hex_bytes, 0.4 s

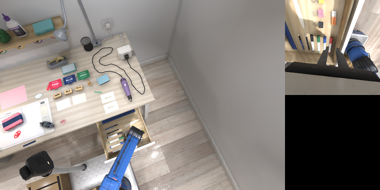R -126 1326 85, -27 94 -18, 36 -7 -93, 32. Camera 1471, 0 94 35, 100 0 0

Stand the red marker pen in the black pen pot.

8D276CAC87CB83682AC07
